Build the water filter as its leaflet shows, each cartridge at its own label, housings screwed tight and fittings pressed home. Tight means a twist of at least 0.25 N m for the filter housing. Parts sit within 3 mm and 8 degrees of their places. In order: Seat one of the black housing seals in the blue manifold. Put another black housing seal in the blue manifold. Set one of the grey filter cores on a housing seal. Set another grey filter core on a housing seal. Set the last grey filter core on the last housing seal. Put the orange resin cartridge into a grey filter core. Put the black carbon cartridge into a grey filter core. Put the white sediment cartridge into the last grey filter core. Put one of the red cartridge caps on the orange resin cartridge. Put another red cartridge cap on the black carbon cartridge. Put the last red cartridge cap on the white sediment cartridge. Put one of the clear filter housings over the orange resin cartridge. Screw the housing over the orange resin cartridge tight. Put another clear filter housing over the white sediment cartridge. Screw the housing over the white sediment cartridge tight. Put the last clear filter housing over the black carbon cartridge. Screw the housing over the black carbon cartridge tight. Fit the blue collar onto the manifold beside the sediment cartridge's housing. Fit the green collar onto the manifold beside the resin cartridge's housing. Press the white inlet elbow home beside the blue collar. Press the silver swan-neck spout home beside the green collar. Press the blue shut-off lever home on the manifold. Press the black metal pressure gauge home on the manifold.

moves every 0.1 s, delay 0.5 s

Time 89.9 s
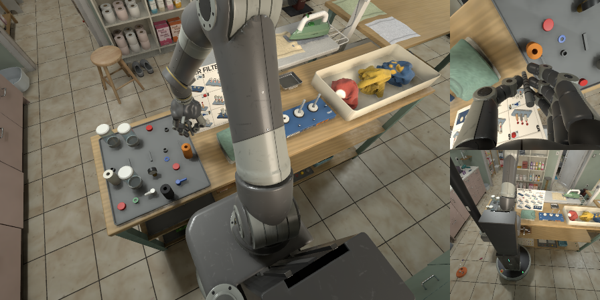C560 R468684383499600500401499512008t500485675i530512677m500516678r470512677e507540332 E474560

R559501520
R558501520
R558502520
R558503520
R558504519
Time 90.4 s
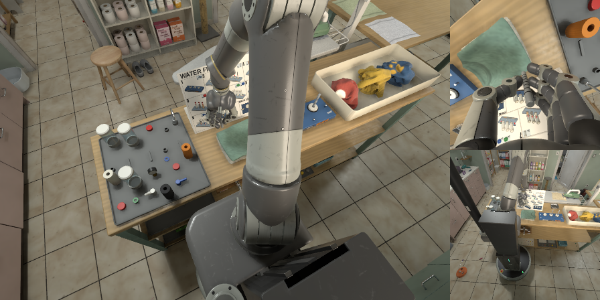C560 R501684394499600500401499512008t500484675i530512677m500516678r470513677e524539334 E474560

R558505519
R558506519
R558509520
R556512519
R549517516
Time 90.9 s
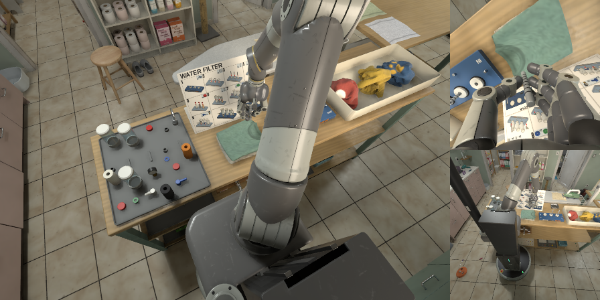C560 R533685405499600500401499512008t500484675i530512677m500515679r470513677e539544338 E474560

R539520513501500499500
R522519508
R508515503
R501509501
hold
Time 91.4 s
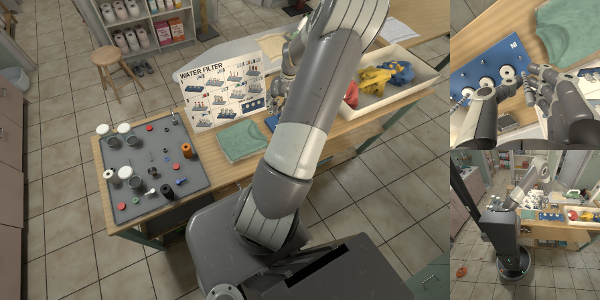C560 R565689416499600500401499512008t500484675i530512677m500515679r470513677e555554343 E474560

hold
R500500499
Rm500494497
R500500500
hold
